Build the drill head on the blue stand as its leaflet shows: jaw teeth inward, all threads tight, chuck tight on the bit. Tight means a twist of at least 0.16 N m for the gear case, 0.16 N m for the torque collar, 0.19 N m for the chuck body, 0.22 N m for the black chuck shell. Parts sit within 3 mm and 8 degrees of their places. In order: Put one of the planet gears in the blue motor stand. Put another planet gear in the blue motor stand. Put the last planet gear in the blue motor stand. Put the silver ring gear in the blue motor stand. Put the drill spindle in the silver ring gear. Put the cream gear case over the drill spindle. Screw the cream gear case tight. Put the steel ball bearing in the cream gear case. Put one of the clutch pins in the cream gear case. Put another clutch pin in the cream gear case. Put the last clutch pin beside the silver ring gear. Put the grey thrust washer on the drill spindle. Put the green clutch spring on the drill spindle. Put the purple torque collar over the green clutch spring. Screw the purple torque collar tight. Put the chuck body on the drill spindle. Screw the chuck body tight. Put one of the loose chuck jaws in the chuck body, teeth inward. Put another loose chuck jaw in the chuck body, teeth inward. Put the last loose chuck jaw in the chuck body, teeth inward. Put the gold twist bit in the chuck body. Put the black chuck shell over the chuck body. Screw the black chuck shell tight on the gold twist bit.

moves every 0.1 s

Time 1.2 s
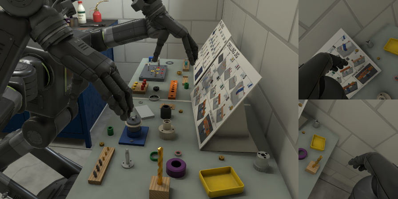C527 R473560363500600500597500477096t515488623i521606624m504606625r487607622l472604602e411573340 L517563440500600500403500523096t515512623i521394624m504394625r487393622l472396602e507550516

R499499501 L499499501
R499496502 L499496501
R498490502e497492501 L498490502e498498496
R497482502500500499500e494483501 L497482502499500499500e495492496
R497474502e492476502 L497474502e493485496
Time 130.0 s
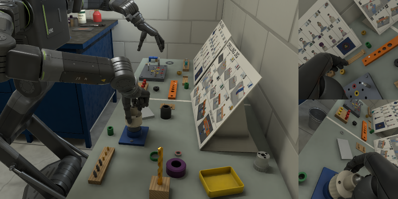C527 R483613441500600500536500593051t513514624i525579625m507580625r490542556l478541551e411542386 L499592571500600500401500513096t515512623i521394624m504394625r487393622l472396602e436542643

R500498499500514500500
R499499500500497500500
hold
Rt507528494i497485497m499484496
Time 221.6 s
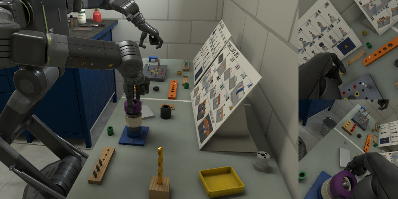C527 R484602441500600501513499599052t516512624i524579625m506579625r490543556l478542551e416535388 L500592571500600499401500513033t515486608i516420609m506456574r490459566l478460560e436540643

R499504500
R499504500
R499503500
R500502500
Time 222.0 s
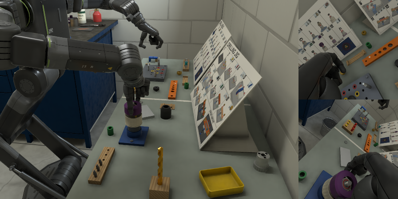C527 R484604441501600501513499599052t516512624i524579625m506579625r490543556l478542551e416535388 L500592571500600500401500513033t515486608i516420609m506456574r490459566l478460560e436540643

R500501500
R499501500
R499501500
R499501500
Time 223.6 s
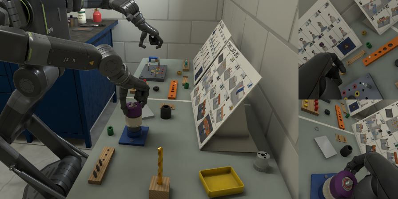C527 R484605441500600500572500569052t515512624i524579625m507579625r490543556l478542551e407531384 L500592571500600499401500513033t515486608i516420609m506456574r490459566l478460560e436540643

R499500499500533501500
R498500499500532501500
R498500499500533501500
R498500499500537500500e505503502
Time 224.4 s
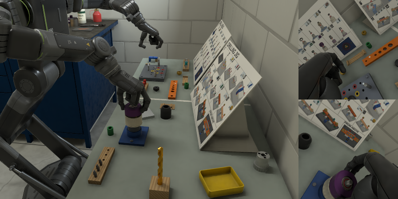C527 R484605441501600501596500473052t516512624i524579626m507579625r490543556l478542551e412531386 L500592571500600500401500513033t515486608i516420609m506456574r490459566l478460560e436540643

R498500499500556501500
R498500499499556501500e549504529
R498500499499557501500
R498500500499557501500
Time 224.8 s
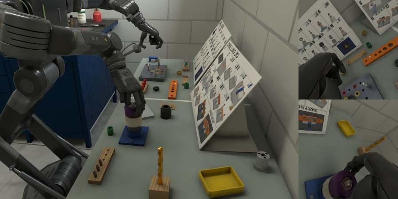C527 R484605440500600500553500415052t517512624i524579626m507578625r490543556l478542551e429533396 L500592571500600499401500513033t515486608i516420609m506456574r490459566l478460560e436540643

R498500500500556500500e534511529
R498500500500543500500
R499500499500523500500
R499500499
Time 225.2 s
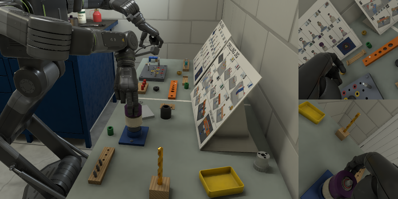C527 R483605441500600500508500400052t516512624i524579626m507578625r490543556l478542551e439537404 L500592571500600499401500513033t515486608i516420609m506456574r490459566l478460560e436540643

hold
hold
R499500499500499500500t500515499i498492499m500493499
R499500499500497500500t500504500i500498500m500498500
R499500499500490500500t500499500i500501500m500501500
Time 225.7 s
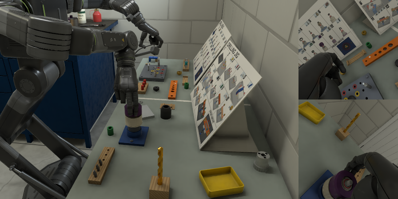C527 R483605441500600500509500400053t517511625i524579626m507579625r490543556l478542551e439537404 L500592571500600499401500513033t515486608i516420609m506456574r490459566l478460560e436540643

R499500499500480500500t500499500i500502500m500501500
R500500499500465500500t500499500i500502500m500502500
R500500499500452500500t500498500i500502500m500503500e471488474
R500499499501444500500t499495500i500507500m500507500r500499502l500499501
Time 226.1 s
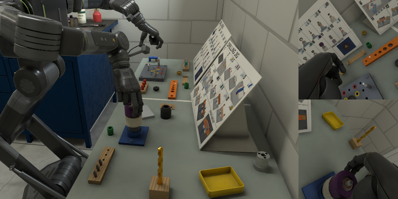C527 R484605440500600500547500412057t517509625i524581626m507581625r490543556l478542551e432535398 L500592571500600499401500513033t515486608i516420609m506456574r490459566l478460560e436540643

R500498499501441500500m500507500r500498504l500498504
R500498500500441500500t498498500r500496505l501497504e451494470
R500498500500442499500r500498506l501499505
R500499501501444499500r500500504e458493481
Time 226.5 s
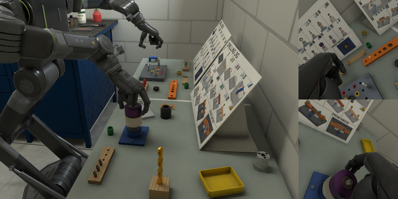C527 R484605440499600499595501470067t515505625i524588626m507588625r490540561l479539555e415532387 L500592571500600499401500513033t515486608i516420609m506456574r490459566l478460560e436540643

R500499501501448500500r500501503l500500502
R501498501501454499500r500500502l500500502e481488493
R501498500501461499500r500500502
R501498500501467499500r500500502l500500502
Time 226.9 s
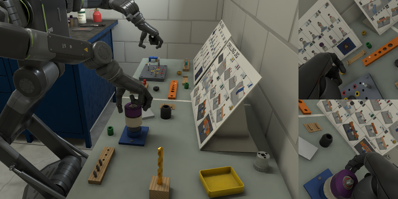C527 R484605441499600499595501531067t515505625i524588626m507588625r490540565l478539558e407528384 L500592571500600499401500513033t515486608i516420609m506456574r490459566l478460560e435540643

R500499500501468500500
R501498500500469500500
R501499500500469499500e505506500
R500499501500469499500
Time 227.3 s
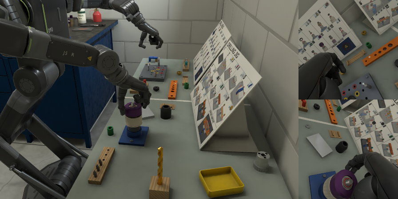C527 R484605441500600499575501566067t515505625i524588626m507588625r490541566l478539559e407527385 L500592571500600499401500513033t515486608i516420609m506456574r490459566l478460560e436540643

R499500501501468500500
R499498501500462500500
R499499501500456500500
R499499502500449500500e533509515
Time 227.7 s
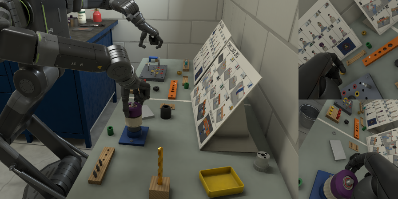C527 R484605441500600499535501594067t515505625i524588626m507588625r490541566l478539559e413532386 L500592571500600500401500513033t515486608i516420609m506456574r490459566l478460560e436540643

R500499502501445500500
R500499502500442500500
R499500501500441500500e544504529
R498499500499441500500
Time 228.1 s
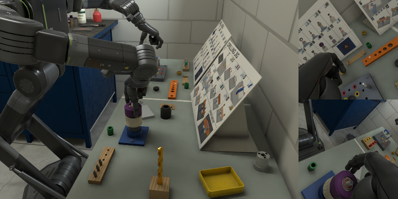C527 R484605442500600500463500593067t515505625i524588626m507588625r490541566l478539559e428535395 L500592571500600500401500513033t515486608i516420609m506456574r490459566l478460560e436540643

R498499500499441500500
R498499500499441500500e534498532
R498500499499441500500
R498499498498441500500e525492528
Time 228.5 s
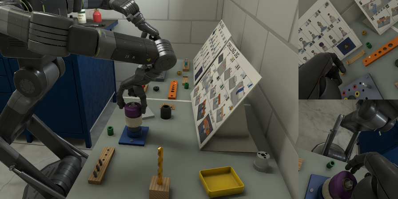C527 R483605442500600501409500541067t515505625i524588626m507588625r490541566l478539559e441534406 L500592571500600500401500513033t515486608i516420609m506456574r490459566l478460560e436540643

R498499498498442500500
R499499498498457500500
R499499498499477500500
R500499498
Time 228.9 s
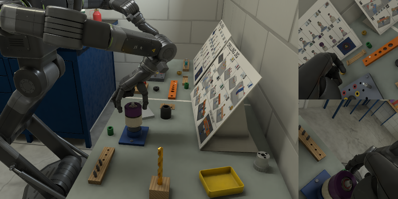C527 R483605442499600500401499484067t515505625i524588626m507588625r490541566l478539559e446533412 L500592571500600499401500513033t515486608i516420609m506456574r490459566l478460560e436540643

hold
hold
hold
hold
R498499499
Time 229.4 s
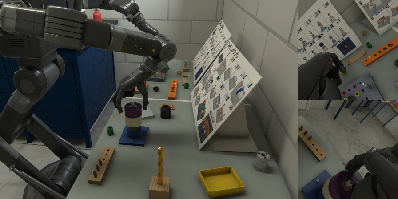C527 R483605441500600500401499483067t515505625i524588626m507588625r490541566l478539559e446533412 L500592571500600499401500513033t515486608i516420609m506456574r490459566l478460560e436540643

hold
hold
hold
Rt500503500i500497500m500496500
Rt500504500i500496500m500495500
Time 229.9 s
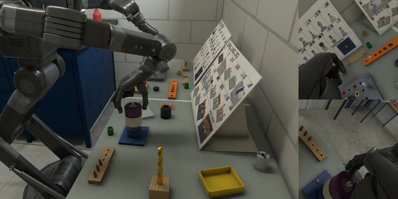C527 R483605441500600500401500484064t515506625i524586626m507586625r490541566l478539559e446533412 L500592571500600499401500513033t515486608i516420609m506456574r490459566l478460560e436540643

Rt500504500i500496500m500495500
Rt500504500i500495500m500495500
Rt500499500i500495500m500495500
Ri500495500m500495500
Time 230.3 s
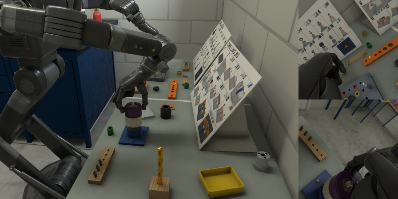C527 R483605441500600500401500484057t515508625i524580626m506579625r490541566l478539559e446533412 L500592571500600499401500513033t515486608i516420609m506456574r490459566l478460560e436540643

Ri500495500m500495500
Ri500495500m500495500
R499499499500502499500i499499500m500499500
R500499500500507499500t500507500i499497499m500498499l501500500
R500499500500514500500t500512499i499495499m500495498r500500497l501500498
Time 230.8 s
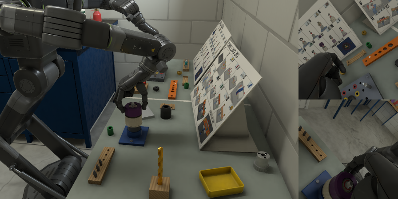C527 R483605441500600500401500487055t515507625i524578626m507577625r490541566l478539559e446533412 L500592571500600499401500513033t515486608i516420609m506456574r490459566l478460560e436540643

R500499500500524500500t501516499i499493499m500493498e495501494
R500499499500535500500t501514499i499492499r500500497l501500497
R500499499500547499500t502515499i499490499m499491498r500500497
R500499499501556499500r500500497l501500498e477505474
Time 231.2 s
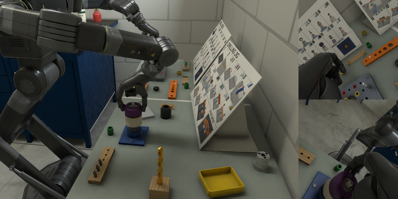C527 R483605441500600499404500529052t514510624i524577625m506577625r490540562l479539556e443534408 L500592571500600499401500513033t515486608i516420609m506456574r490459566l478460560e436540643

R500499499501561499500r500500497l500500498
R500499498501562500500e464497467
R500499498500562500500r500500497l500500498
R500499497500562500500
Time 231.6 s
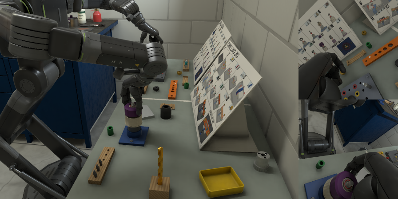C527 R484605442500600500454500589052t514510624i524577626m506577625r490540559l479539554e430534396 L500592571500600499401500513033t515486608i516420609m506456574r490459566l478460560e435540643

R500499497500561499500r500501498l500501498e451496469
R500499497500560499500
R499499497500555499500e460489480
R499500496500549499500t502513499m500490498r499501499l500501499e469485487 Le500497501
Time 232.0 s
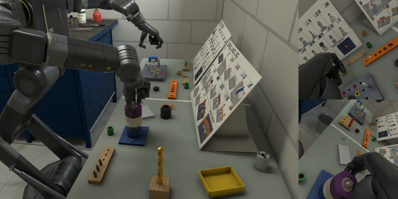C527 R484605442499600499529501596052t515511624i524578626m506578625r491541557l479540552e414532387 L500592571500600499401500513033t515486608i516420609m506456574r490459566l478460560e436540643

R498500496500544499500e477483490
R498500497500538499500e483484495
R497500497500534500500r500501499l500501499
R497500498500531500500e491500496
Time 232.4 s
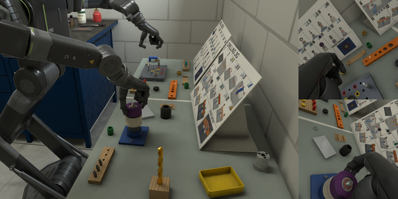C527 R484605441500600500574500568052t515511624i524578626m506578625r490542556l478541551e408526385 L500592571500600499401500513033t515486608i516420609m506456574r490459566l478460560e436539643

R497500498499531500500
R496500498499532500500
R496500498499533500500
R497500498500536500500
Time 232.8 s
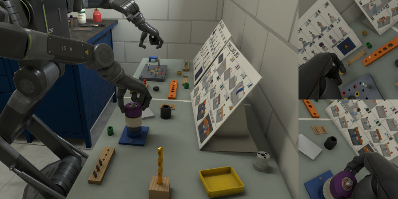C527 R484605441500600500595500532052t515511624i524579626m506578625r490542556l478542551e406529384 L500592571500600499401500513033t515486608i516420609m506456574r490459566l478460560e436539643

R497500498500543500500e515506505
R497500498499550500500
R497500499499556501500
R497500499499560501500t499513499i499488498r500501500e548505523
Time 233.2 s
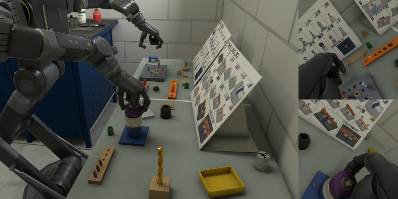C527 R484605440500600501596500471052t517511624i524578626m506577625r490542556l478542551e415531387 L500592571500600499401500513033t515486608i516420609m506456574r490459566l478460560e436539643

R496500500499561500500
R496500500499561500500e549506532
R497500500499562501500e545509534
R497500500499561501500
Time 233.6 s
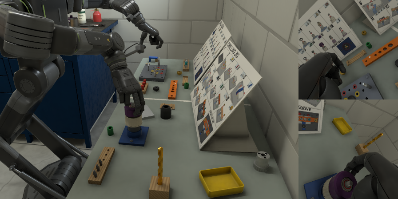C527 R484605440501600501544500410052t516509625i524577625m506576625r490543556l478542551e433534398 L500592571500600500401500513033t515486608i516420609m506456574r490459566l478460560e436539643

R497499501499543501500t499515499i499491499
hold
R498499501500505501500
hold
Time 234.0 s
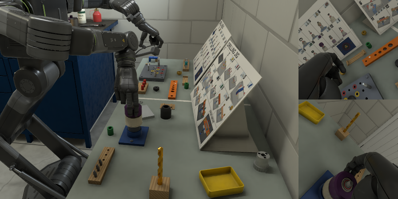C527 R484605440500600500507500400052t515509624i524577625m506576625r490543556l478542551e439537404 L500592571500600499401500513033t515486608i516420609m506456574r490459566l478460560e436539643

hold
R499499500500500500500
hold
hold
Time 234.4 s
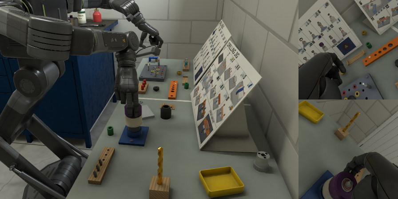C527 R484605440500600500506500400052t514509624i524577625m506576625r490543556l478542551e439537404 L500592571500600499401500513033t515486608i516420609m506456574r490459566l478460560e436539643

hold
R498499501500498500500t500510499i499493499m500494499
R498499501500495500500t500503500i500498500m500498500
R498500501500488500500t500499500i500501500m500501500
R498500501500480500500t499499500i500501500m500501500
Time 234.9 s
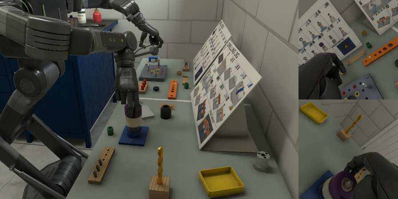C527 R484605440500600500516500401055t515508624i524579626m506578626r490543556l478542551e438537403 L500592571500600499401500513033t515486608i516420609m506456574r490459566l478460560e436539643

R499500501500465500500t499498500i500502500m500502500
R500499500501452500500t500497500i500501500m500502500e472489476
R500499500501443500500t500494500i500507500m500508500r500499502l500499501
R499498500500441499500t500496500i499509500m500510500r500498503l500498504
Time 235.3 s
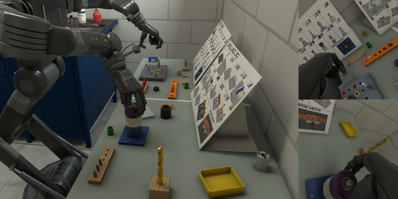C527 R484605441499600500571501429064t514504625i524584626m506583626r490543557l478541551e429533395 L500592571500600499401500513033t515486608i516420609m506456574r490459566l478460560e436539643

R499499499500442499500t501500500m500507500r500498507l501497504e451494471
R499499499500442499500i499502500r500500504l501499505
R500499499501445500500r500499503
R500499500501449500500t500501500r500500502l500500502e469491487
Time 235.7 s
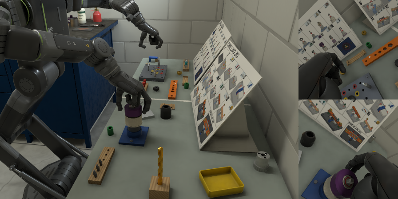C527 R483605441499600499600501496068t515505624i523588626m506588626r490541562l479540557e411531386 L500592571500600500401500513033t515486608i516420609m506456574r490459566l478460560e436539643

R501498500501455500500l500500502
R501498500501462499500r500500502e490487497 Le500502500
R500499500501467499500r500500502l500500502
R500499499500468500500
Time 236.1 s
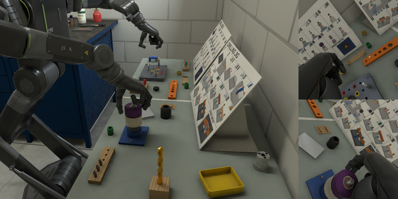C527 R483605441500600500589500545068t515505624i523588626m506588626r490541565l478539559e406527384 L500592571500600500401500513033t515486608i516420609m506456574r490459566l478460560e436539643

R501499499500469500500r500499501e503500501
R501499500500469500500r500499501
R499500500500470500500
R499499500500468500500
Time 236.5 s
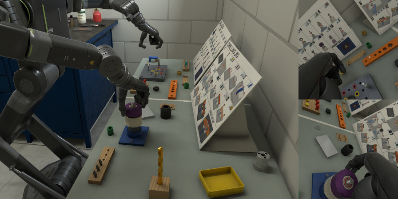C527 R484605441500600499564501577068t515505624i523588626m506588626r490540566l478539559e408528385 L500592571500600500401500513033t515486608i516420609m506456574r490459566l478460560e436540643

R499499501501462500500
R500499501501455500500
R500499502501449500500
R500499501500444500500e539508520
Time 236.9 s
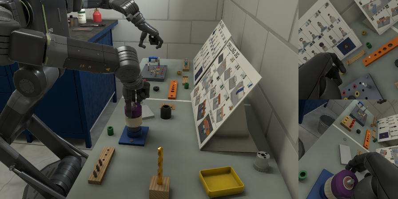C527 R484605441500600500510500599068t515505624i523588626m506588626r490540566l478539559e416533388 L500592571500600500401500513033t515486608i516420609m506456574r490459566l478460560e436540643

R499499501500442500500
R499499501500441500500e546502530
R498500500500442500500
R499499500499442500500e539499533
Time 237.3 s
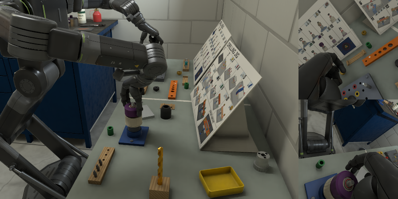C527 R483605441500600501438499578068t515505624i523588626m506588626r490540566l478539559e432535398 L500592571500600500401500513033t515486608i516420609m506456574r490459566l478460560e436540643

R499499499499442500500
R499499500499442500500e530496531
R498499499499442499500
R499499499498442499500e519491523
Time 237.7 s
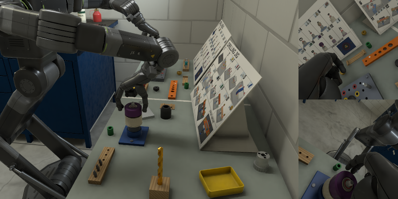C527 R483605441500600501401500513068t515505624i523588626m506588626r490540566l478539559e443534409 L500592571500600499401500513033t515486608i516420609m506456574r490459566l478460560e436540643

R499499498498457499500
R499499499499477500500
R499499498499494500500
hold
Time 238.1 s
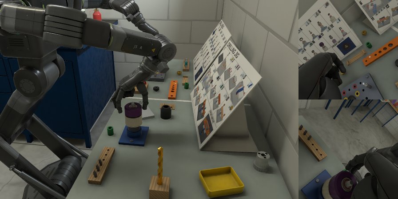C527 R483605441500600500401500484068t515505624i523588626m506588626r490540566l478539559e446532412 L500592571500600499401500513033t515486608i516420609m506456574r490459566l478460560e436540643

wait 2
Rt500501500m500499500
Rt500505500i500497500m500495500
hold
Rt500504500i500497500m500495500
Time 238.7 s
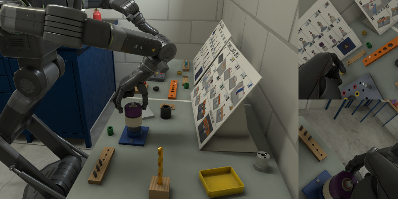C527 R483605441500600500401500484062t515508624i523586626m506585626r490540566l478539559e446532412 L500592571500600499401500513033t515486608i516420609m506456574r490459566l478460560e436540643

Rt500499500i500496500m500495500
Rm500495500
R499499499i500496500m500494500
Ri500496500m500494500
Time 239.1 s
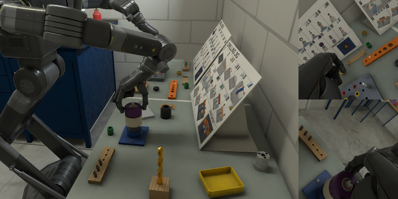C527 R483605441500600500401500484057t515508624i523582626m506579626r490540566l478539559e446532412 L500592571500600499401500513033t515486608i516420609m506456574r490459566l478460560e436540643

Ri500496500m500499500
R499499499500504500500i500495500
R500500500500509500500i500495500
R500500500500519500500t500502500i500499500m500498499
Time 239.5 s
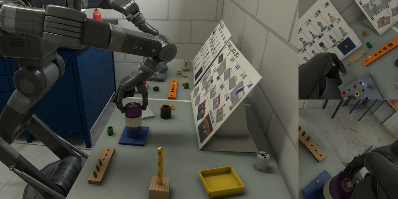C527 R483605441500600500401499489056t515507625i524578626m506579626r490540566l478539559e446533412 L500592571500600499401500513033t515486608i516420609m506456574r490459566l478460560e436540643

R500499500500529499500t500507500i500497500m500495499r500500499l501500499e493502491
R500499499500542499500t500513499i499494499m500492498r500500497l501500497
R500499499500552499500t501515499i499492499m500491498e480504477
R500499499501559500500t501513499r500500497
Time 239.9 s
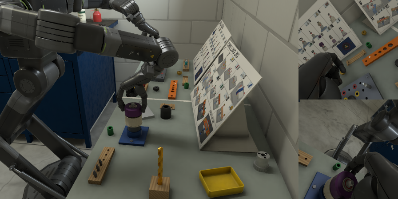C527 R483605441500600499407500538052t515511624i524578626m506578626r490540563l479539557e442534407 L500592571500600499401500513033t515486608i516420609m506456574r490459566l478460560e436540643

R500499499501561499500t501514499i499491499m500489498r500500497l500500498e468501468
R500499499501561499500l501501498
R500499498500561499500r500500497l501501498e456496466
R500499498500562500500r500500497l500501498
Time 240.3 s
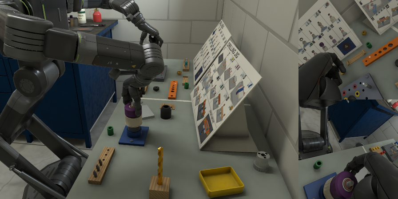C527 R484605441500600500463500593052t515511624i524578626m506578626r490540560l479540555e428534395 L500592571500600499401500513033t515486608i516420609m506456574r490459566l478460560e436539643

R500499498500561500500e453492472
R499500497500558499500r500501498l500500498
R499500497500551499500e464486483
R499500497500547499500
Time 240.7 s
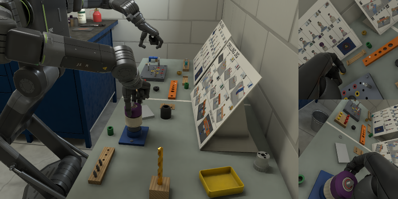C527 R484605441499600500537501593052t515511625i524578626m506578626r491541558l479541552e413531386 L500592571500600499401500513033t515486608i516420609m506456574r490459566l478460560e436539644

R499500497500541499500t502513498i499490498m500489497r499501499l500501499e482482494 Le500501500
R498500497500535499500
R497500498500532500500e491494497
R497500498499532500500t500513499r500501499
